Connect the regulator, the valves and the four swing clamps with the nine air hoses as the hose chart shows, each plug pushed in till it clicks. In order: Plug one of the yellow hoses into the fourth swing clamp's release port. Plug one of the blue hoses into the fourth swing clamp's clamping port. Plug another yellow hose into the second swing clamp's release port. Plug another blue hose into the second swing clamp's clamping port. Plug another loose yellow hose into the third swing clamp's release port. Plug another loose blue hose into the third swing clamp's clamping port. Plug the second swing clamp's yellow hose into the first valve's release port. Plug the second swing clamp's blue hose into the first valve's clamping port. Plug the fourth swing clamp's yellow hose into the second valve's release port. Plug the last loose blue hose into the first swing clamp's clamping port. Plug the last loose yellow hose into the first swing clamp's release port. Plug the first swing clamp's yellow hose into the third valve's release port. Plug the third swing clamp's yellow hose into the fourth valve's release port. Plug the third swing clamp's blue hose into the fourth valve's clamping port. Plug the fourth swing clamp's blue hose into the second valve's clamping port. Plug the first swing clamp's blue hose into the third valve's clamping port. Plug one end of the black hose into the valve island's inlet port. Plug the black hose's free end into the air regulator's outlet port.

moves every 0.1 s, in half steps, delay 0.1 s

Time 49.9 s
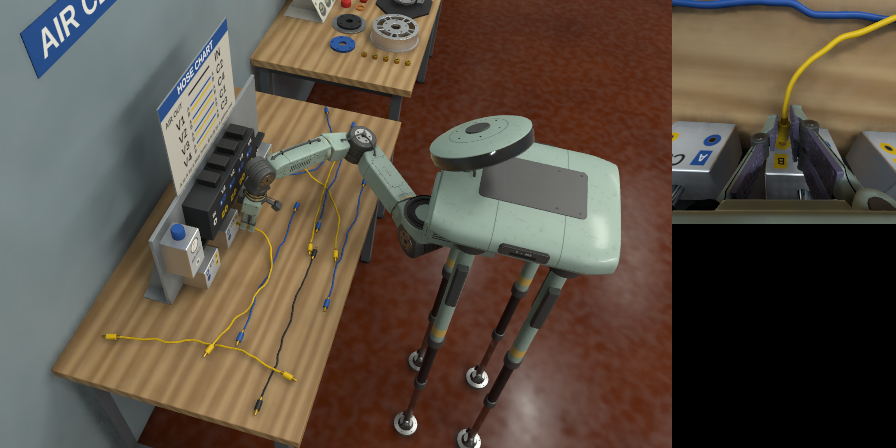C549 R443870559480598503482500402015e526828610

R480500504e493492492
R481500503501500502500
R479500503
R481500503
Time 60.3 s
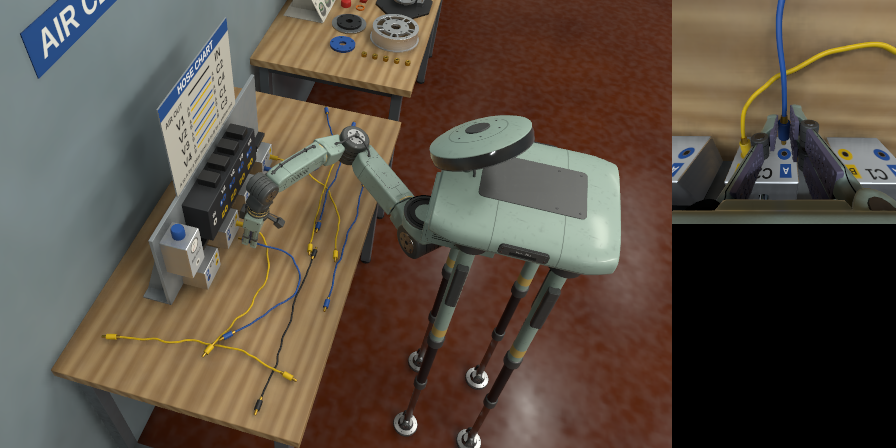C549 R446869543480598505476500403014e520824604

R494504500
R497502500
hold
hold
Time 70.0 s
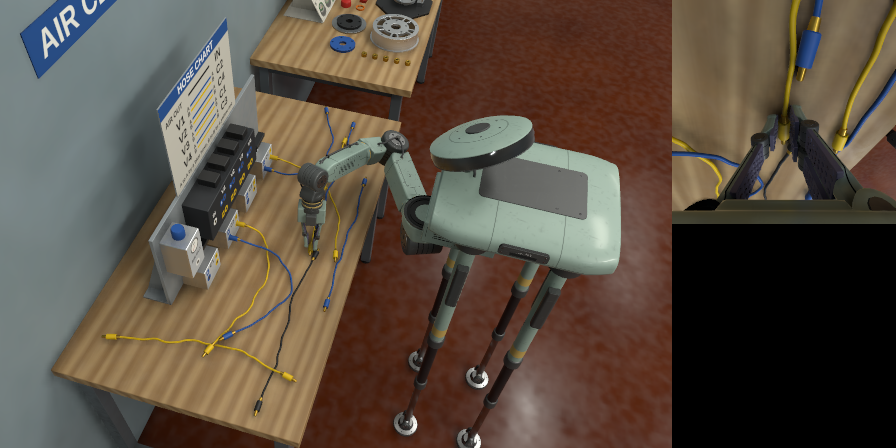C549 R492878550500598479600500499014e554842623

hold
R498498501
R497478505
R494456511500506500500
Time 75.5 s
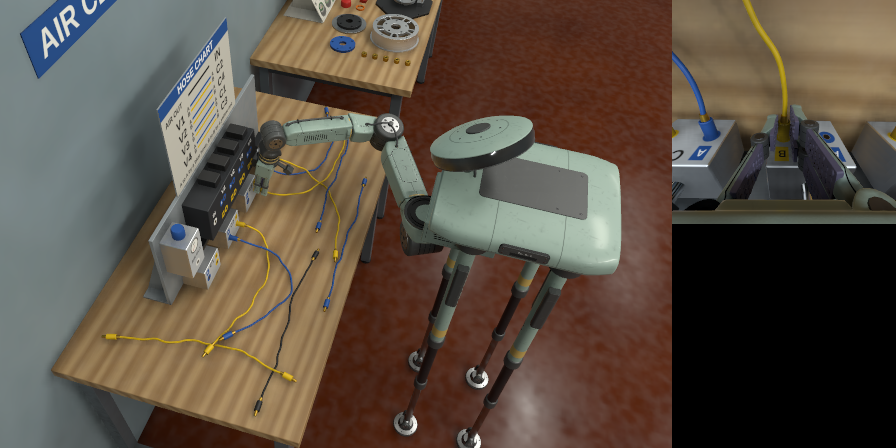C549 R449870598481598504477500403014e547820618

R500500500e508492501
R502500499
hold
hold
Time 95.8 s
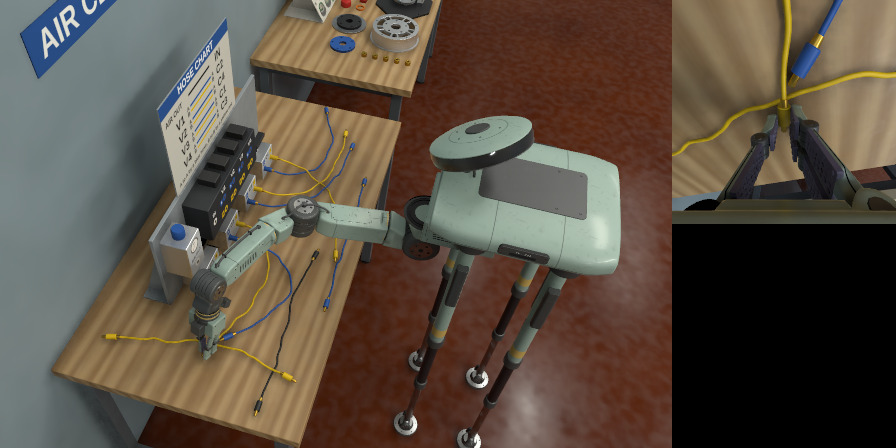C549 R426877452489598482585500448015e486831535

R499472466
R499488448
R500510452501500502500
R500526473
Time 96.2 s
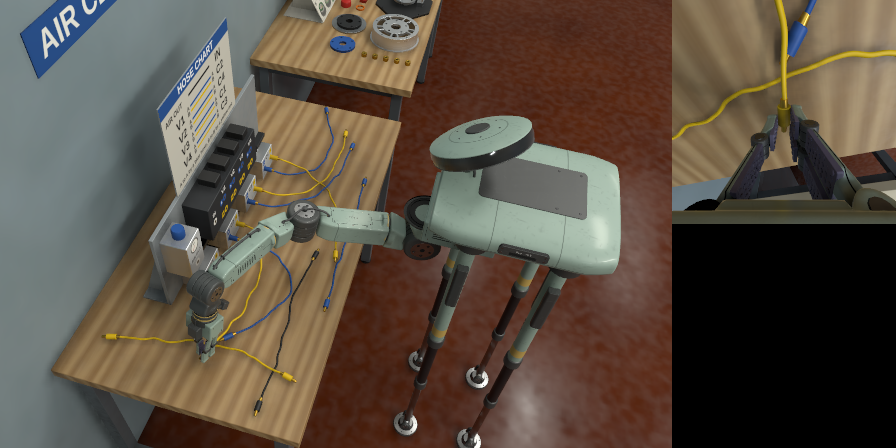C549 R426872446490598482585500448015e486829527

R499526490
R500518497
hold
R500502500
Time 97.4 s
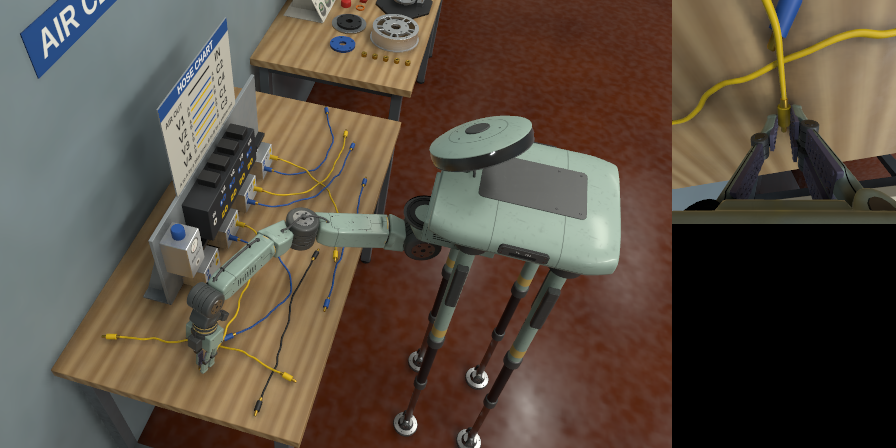C549 R426877442489598483585501448015e486832524

hold
hold
hold
hold
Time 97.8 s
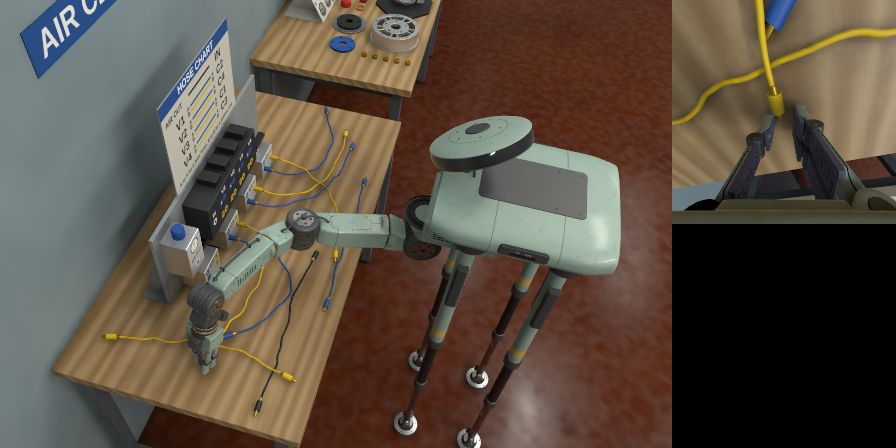C549 R426877442489598483585501448023e486832524

R504500507
R508500515e500494527
R510500518e498492528
R512500519
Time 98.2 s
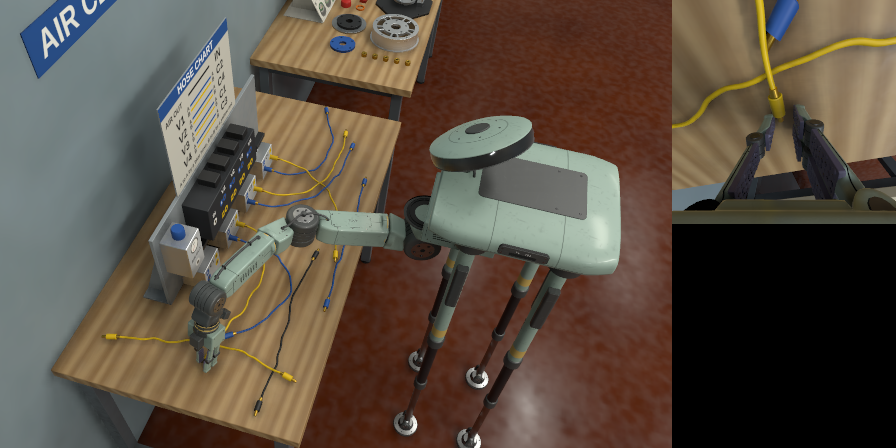C549 R427877444488598482585501448023e486831527

R510500518
R510500518
R510500518
R510500518
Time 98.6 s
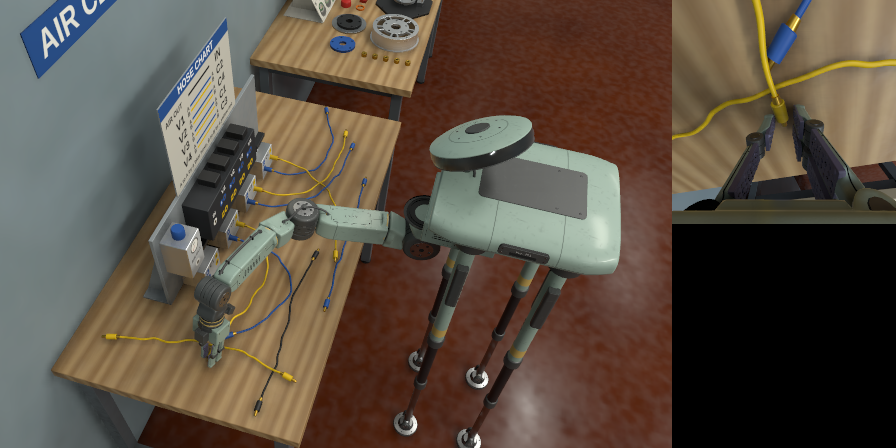C549 R429877448488598483585501447023e486831532

hold
hold
R500502500
hold
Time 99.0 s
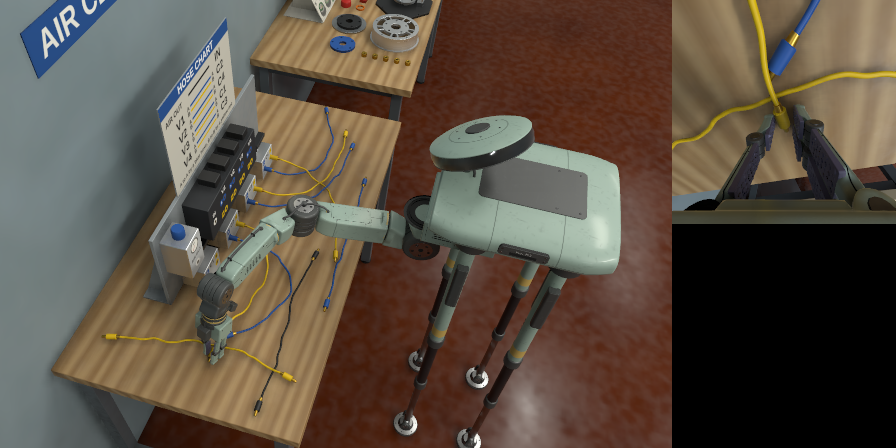C549 R430877449488598483585501448023e485831535

hold
hold
R500500500500500500477
hold
hold
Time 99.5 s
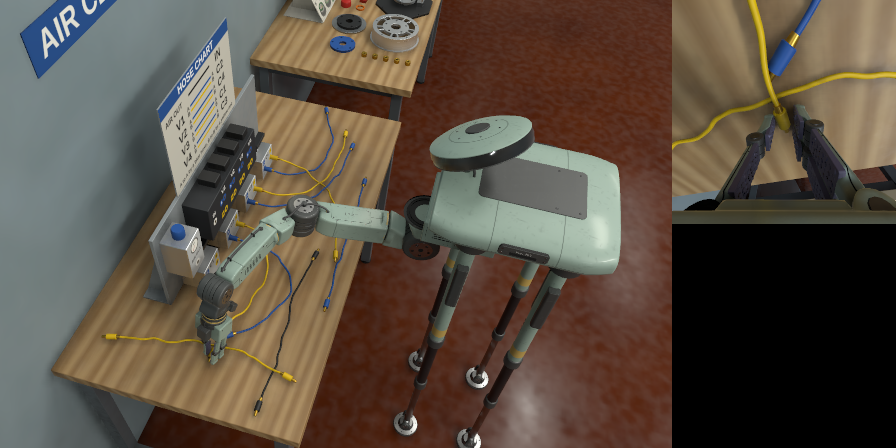C549 R430878449489598483585501448021e485831535

hold
hold
hold
hold
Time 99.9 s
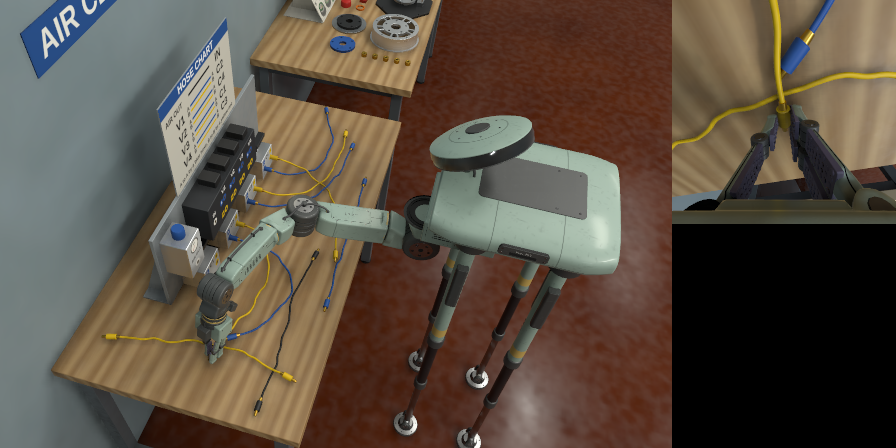C549 R430878449489598483585501448015e485831536

hold
hold
hold
R501476504
R503452513500502500500
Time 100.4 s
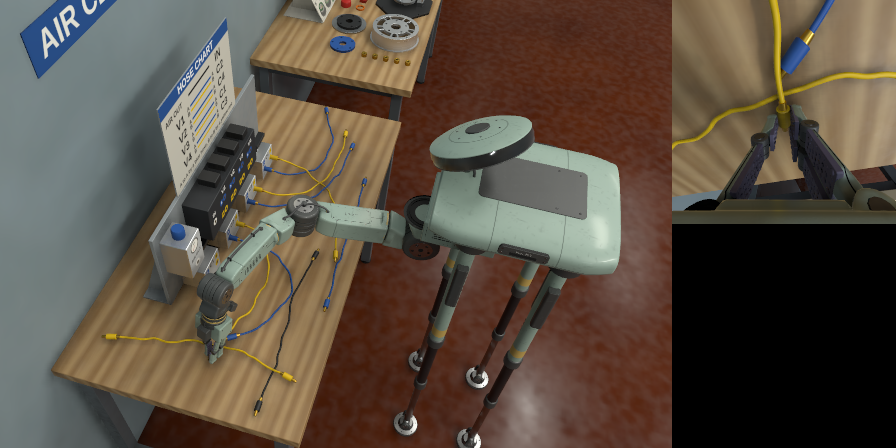C549 R430878449489598483585501448014e485831535

R507432532500510500500e509458522
R510426547500520500500
R512434562500528500500
R514450573499534498500
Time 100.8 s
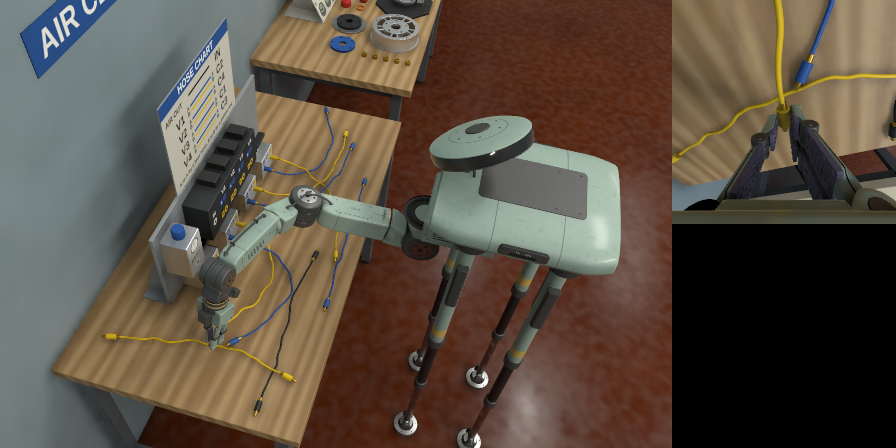C549 R431867454487598483582501443014e487823541

R515460583500538497500e520468571
R516466585500538497500e524466570
R516468585502536499500
R516470585502536499500
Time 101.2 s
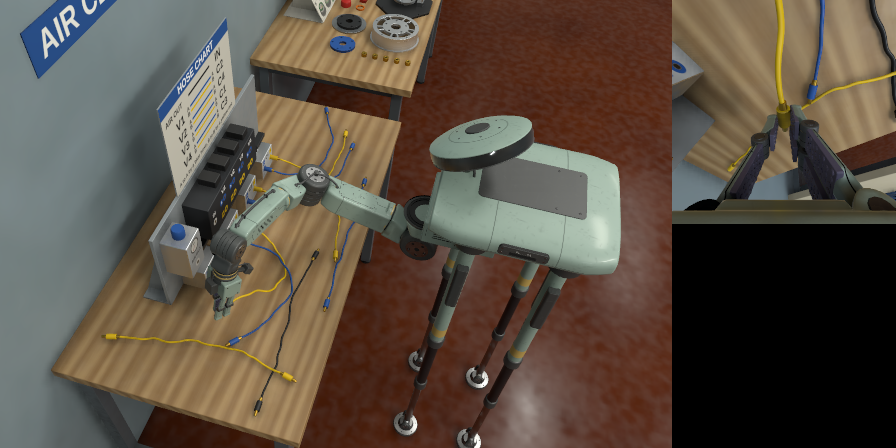C549 R435855472483598487562500422014e492817555

R514470586502538499500
R516468585500536500500e534474560
R516468585500536500500e537472558
R516468585500536497500e538474552
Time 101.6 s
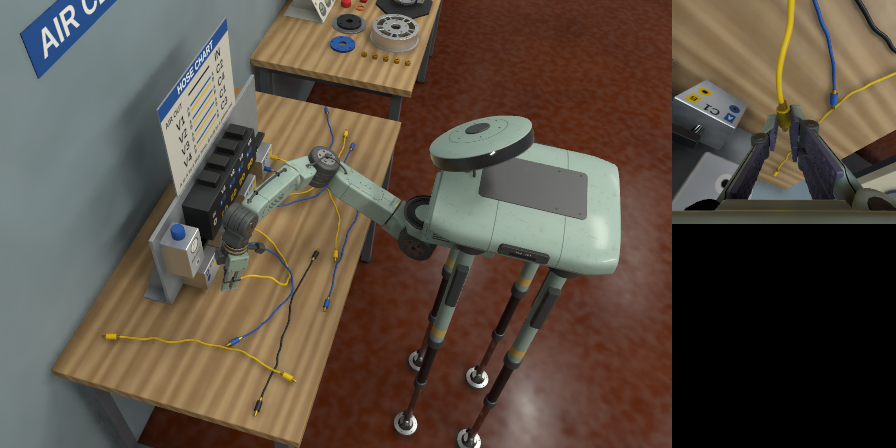C549 R439848491480598492539500408014e498812569

R516470585500536497500e530492549
R515470583502536499500e524506545
R514468586502538499500
R517468586502538499500
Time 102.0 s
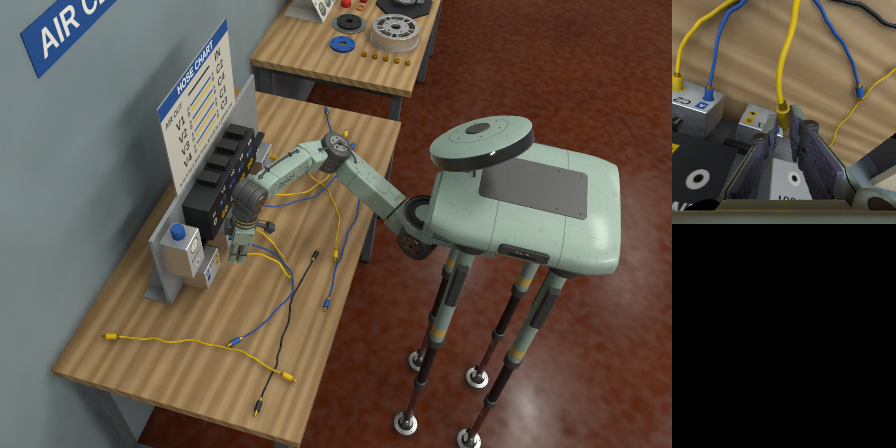C549 R443841509478598497512500401014e506810581

R516468585500538500500
R514470586500538500500e544480538
R506478588502534499500e540482534
R496486586502532499500e534490529
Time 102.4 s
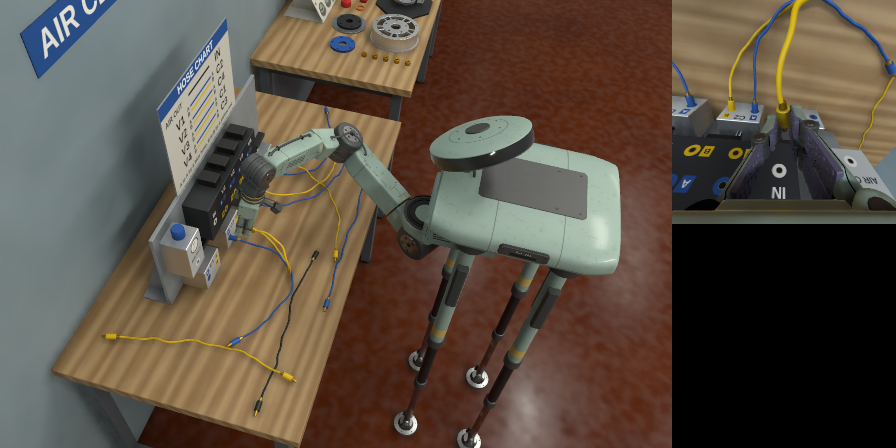C549 R446835528479598503484499401014e515807590

R480504571500522500500
R468520552500512500500
R470522529
R481514514
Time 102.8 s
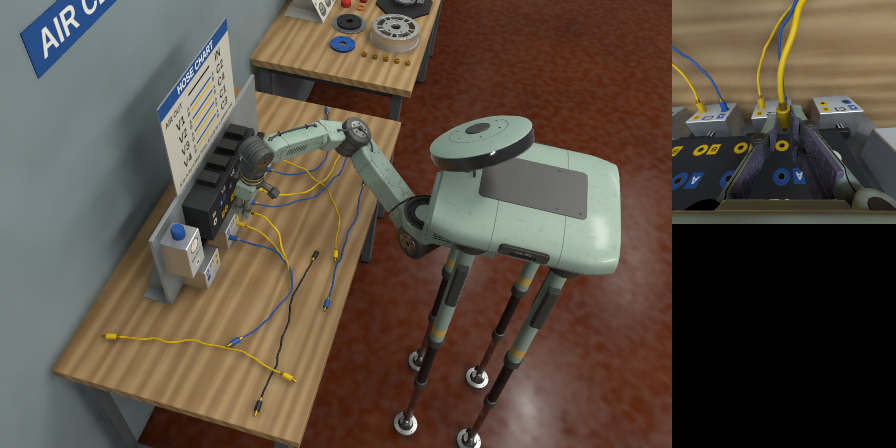C549 R443835543480598506467499405014e519807595

R490508506501500502500
R494504502
R497502500
hold
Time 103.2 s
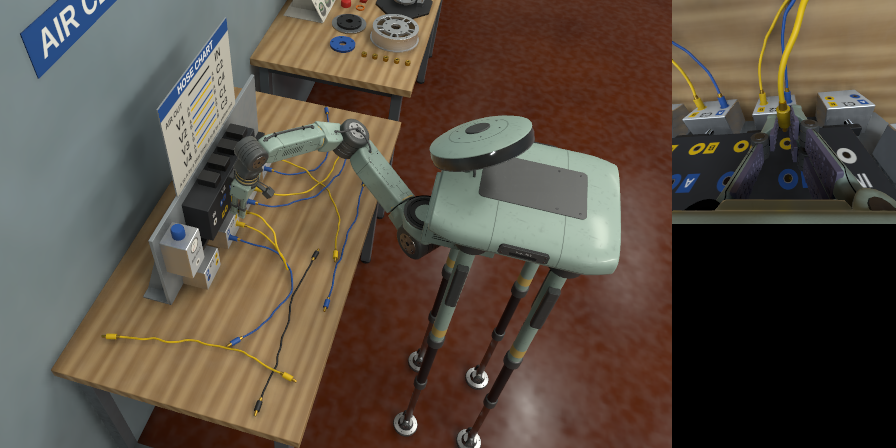C549 R440837545480598507467500406014e518809595

hold
R511506482
R525512462500498500500
R530516444500488500500e496498495
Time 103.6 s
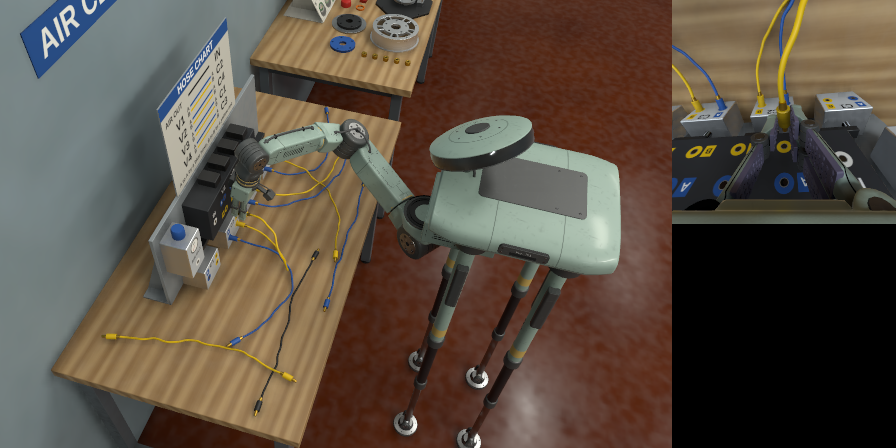C549 R442838543479598507467500406014e518809595

R530520434500480500500e492498491
R520526426500472500500
R512532423500466500500
R501536422498464501500
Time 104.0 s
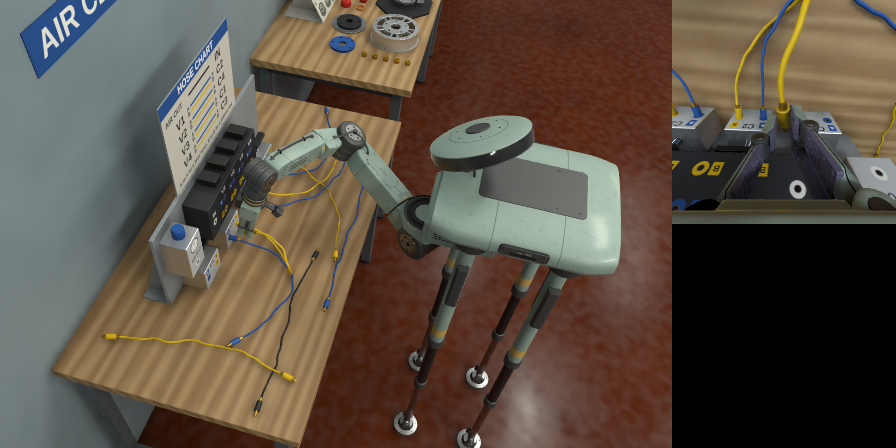C549 R447843528478597504483500401014e516809593

R491536426500466503500
R485538425500466503500e462522466
R483536427500466503500e467518465
R485536425498464501500e465522464
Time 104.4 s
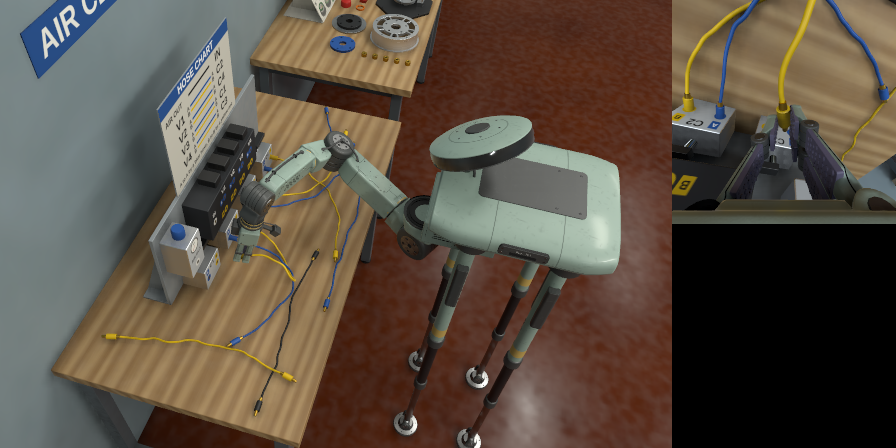C549 R444851511476597498509500400014e507814587

R483534427498466501500e467524462
R485538425498466504500e466524458
R485538425498466504500e470528463
R485536425497464503500e469530458
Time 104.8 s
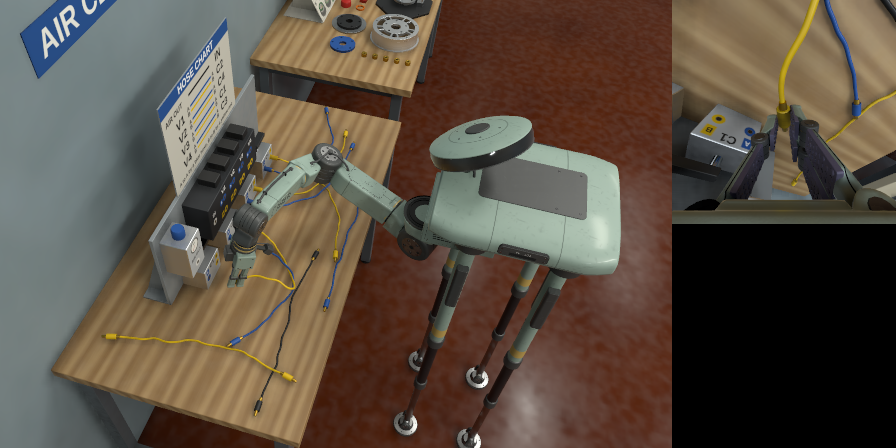C549 R441859495476597492534500406014e500819578

R483538427498464501500e470528454
R485542431500468503500e473528454
R488546438498472501500e478530463
R491550460497482503500
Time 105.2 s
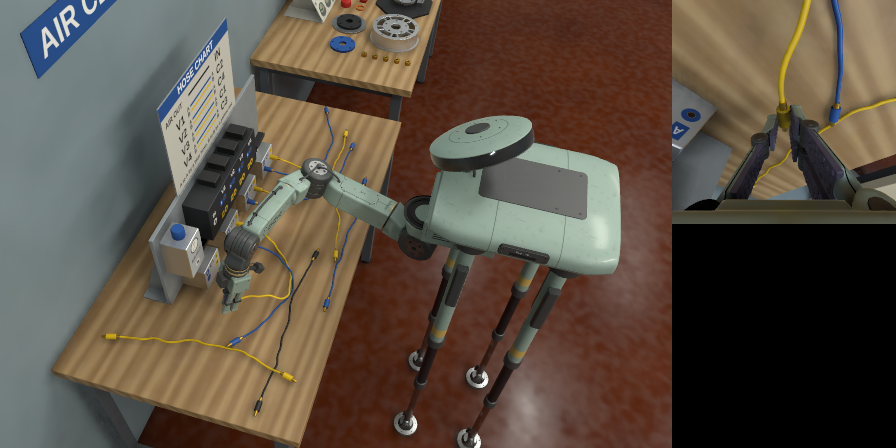C549 R437868480478597486557500418014e493825568

R494548481498492501500
R499536493
R499522498
R500510500
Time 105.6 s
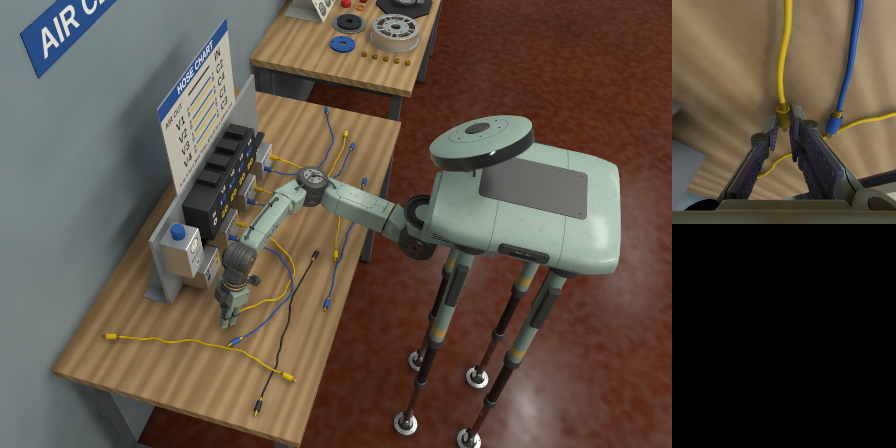C549 R436876476479596484562500421014e490831565

hold
hold
R498500501500500500512
hold
hold
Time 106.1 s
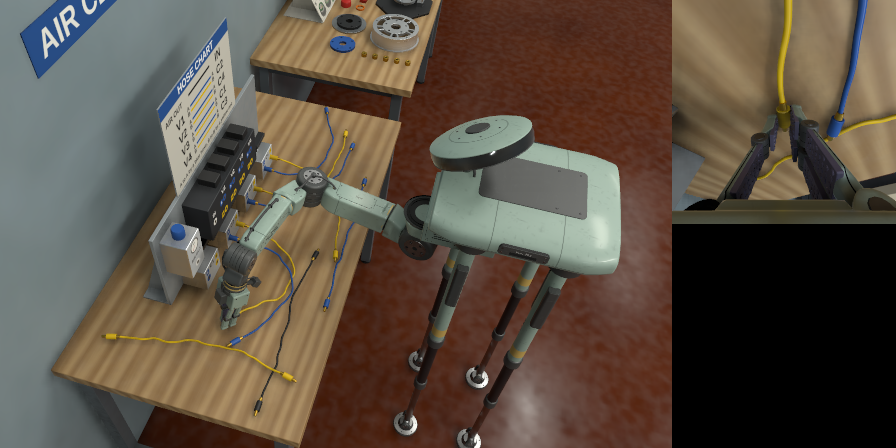C549 R436878476479596483561500421015e490832565

R502500499
hold
hold
hold
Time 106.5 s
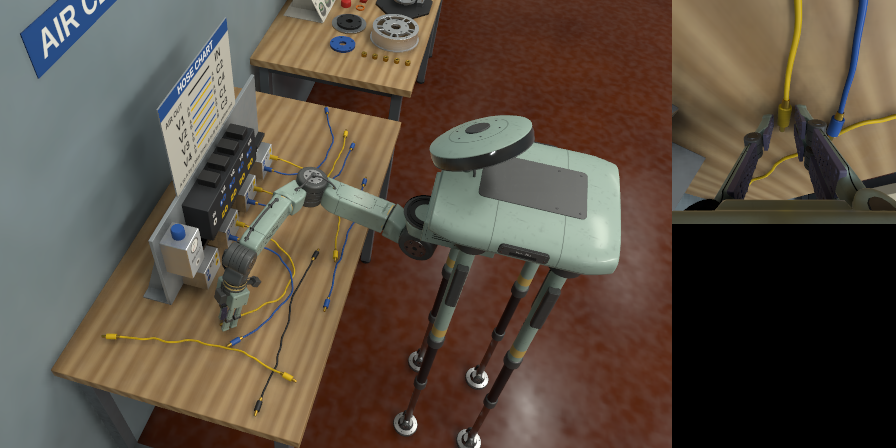C549 R436877476479596483561500421026e490832565

hold
R507500505502504499500
R512502508503508497500
R514502509505508496500
R514502509503508495500
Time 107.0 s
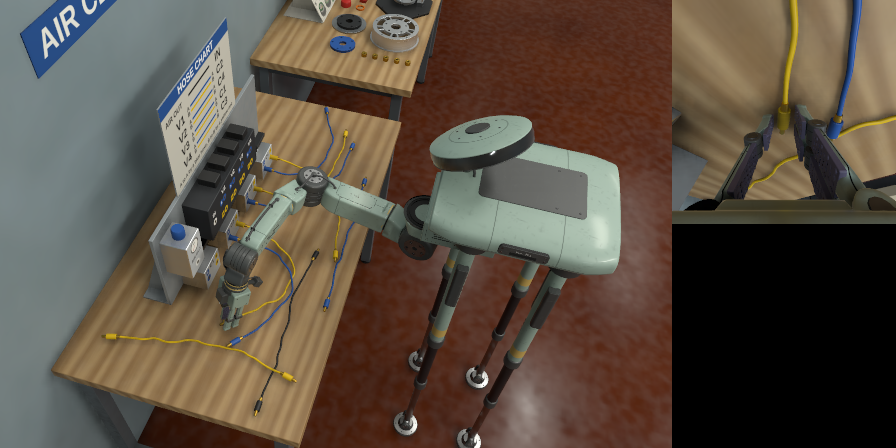C549 R438877476479597485559500419026e491831565

R514502509503508495500
R514502509503508495500
hold
hold
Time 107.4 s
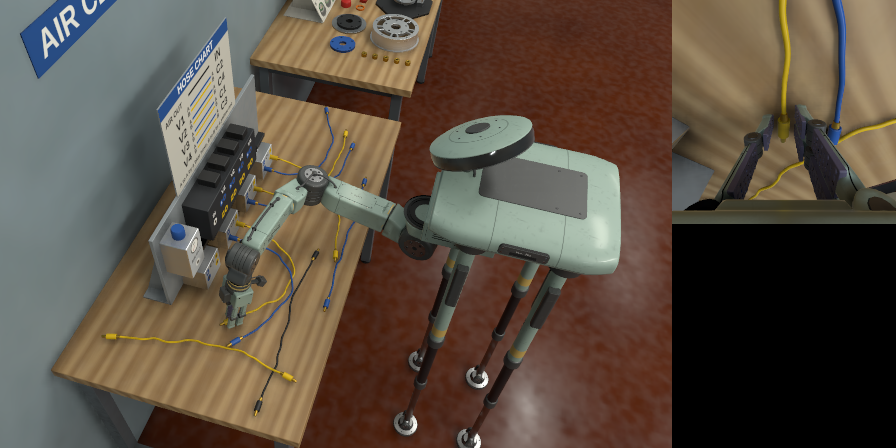C549 R440878478482598488554500416026e491831566

R500502500
hold
hold
R500502500500502500473
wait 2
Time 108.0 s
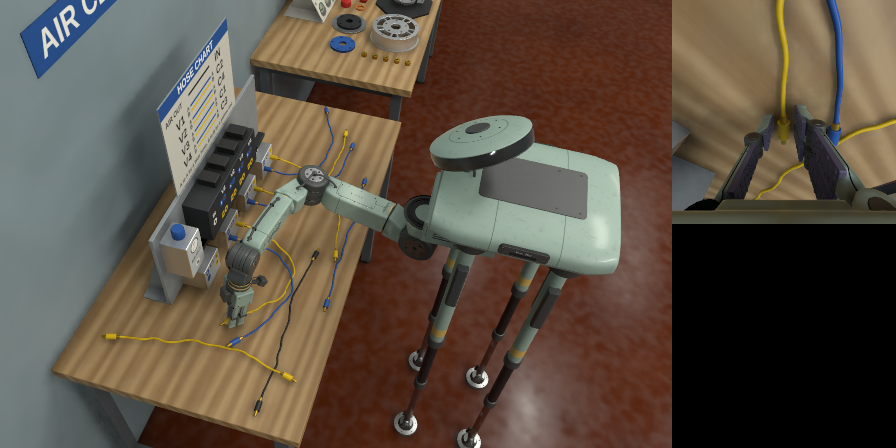C549 R441878478483598489553500415025e491831566

hold
hold
hold
hold
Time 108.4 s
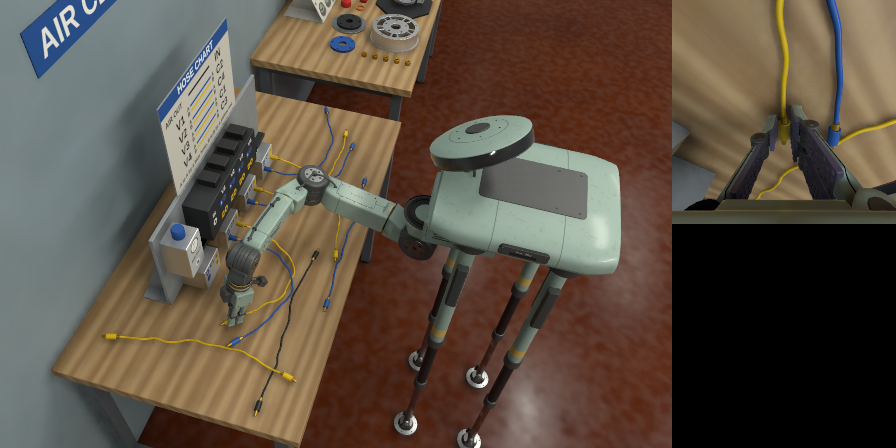C549 R441878478482598489553500415015e491831566

hold
hold
hold
R502478506e505480503
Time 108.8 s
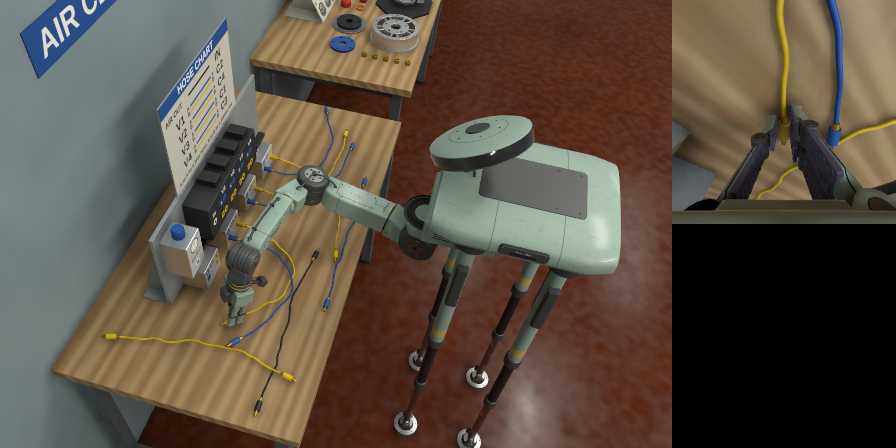C549 R441878478482598489553500415014e491831566

R505450514500502500500
R508426530500510500500
R510418547500522500500
R513422566500530500500e530454540
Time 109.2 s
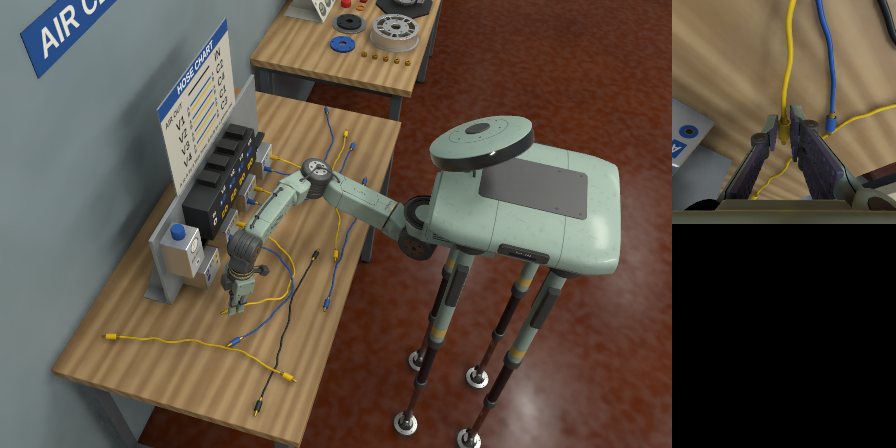C549 R442866483481598490548500412014e493825568

R515430583502534499500e539454551
R517440592502534499500e542466556
R520446595502536499500e545470557
R520446595502536499500e548468554
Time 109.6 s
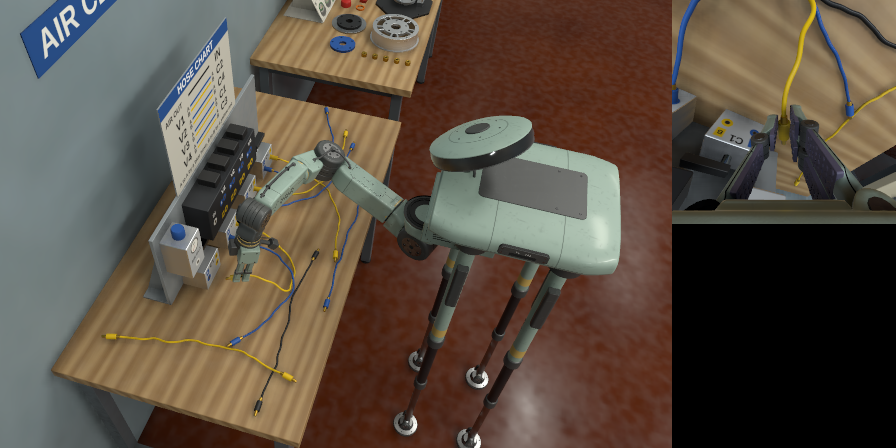C549 R446852501479598494525500403014e501817578

R520444595502536499500e551466549
R518446593500534497500e551472546
R518448596502534499500e551474543
R511452597502536499500e550478539
